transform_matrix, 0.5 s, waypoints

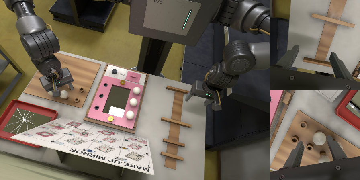R 487 -395 89, 0 1 -100, 67 -74 -1, 56. L 420 201 132, 0 0 -100, -5 -100 0, 74. Base. Camera 779 -81 767, -48 0 -88, -18 98 10
right matrix: 0.739 0.674 -0.005 0.487 0.674 -0.739 0.005 -0.395 0.000 -0.007 -1.000 0.089; gripper: 0.056
left matrix: 0.999 -0.052 0.000 0.420 -0.052 -0.999 0.004 0.201 0.000 -0.004 -1.000 0.132; gripper: 0.074
base: 0.000 0.000 0.000

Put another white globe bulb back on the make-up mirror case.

right matrix: 0.739 0.673 -0.002 0.490 0.673 -0.739 0.000 -0.408 -0.002 -0.001 -1.000 0.046
left matrix: 0.999 -0.052 0.000 0.420 -0.052 -0.999 0.004 0.201 0.000 -0.004 -1.000 0.131
